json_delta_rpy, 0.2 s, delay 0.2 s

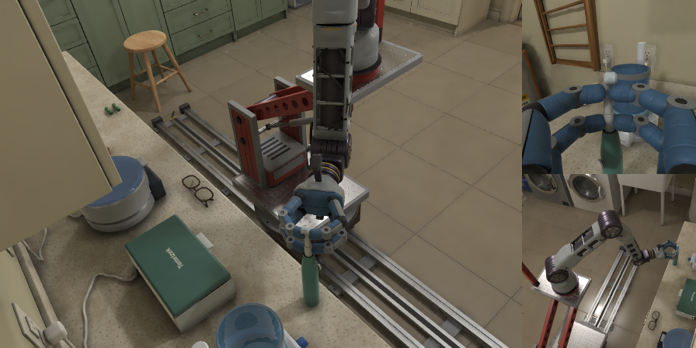R 685 -576 183, 58 -81 -1, -81 -58 -3, 2, tips 18 -10 130, 18 8 130, -18 11 130, -18 -11 130. Camera 1024 -853 750, -63 39 -67, 61 78 -12

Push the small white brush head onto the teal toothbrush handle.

{"arm": {"thumb": {"thumb_x": 0.0, "thumb_y": -5.1, "thumb_z": 3.0}, "index": {"index_x": 0.0, "index_y": 10.0, "index_z": 6.0}, "middle": {"middle_x": 0.0, "middle_y": 10.0, "middle_z": 5.0}, "ring": {"ring_x": 0.0, "ring_y": -9.0, "ring_z": 6.0}}}
